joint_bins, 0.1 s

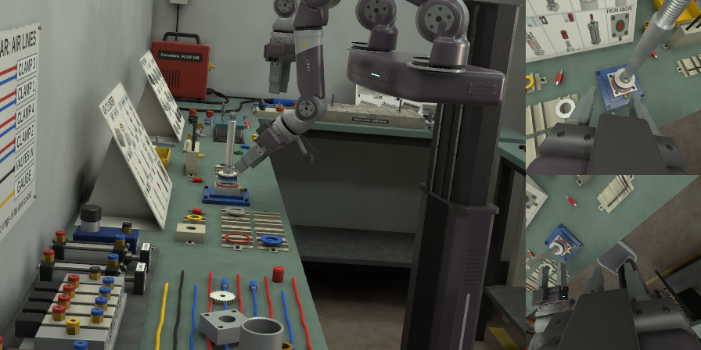R joints 21 10 31 130 0 9 20, 280 -274 272, 0 0 -100, -66 -75 0, 40. L joints -35 54 43 91 -3 -51 -1, 405 -67 108, 53 -42 -73, -62 -78 0, 61. Torso joints 931. Base. Camera 929 1860 543, -27 -93 -22, -96 26 9

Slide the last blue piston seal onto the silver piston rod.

128 128 128 128 128 128 127 107 143 128 132 131 119 121 124 164 128 128 128 128
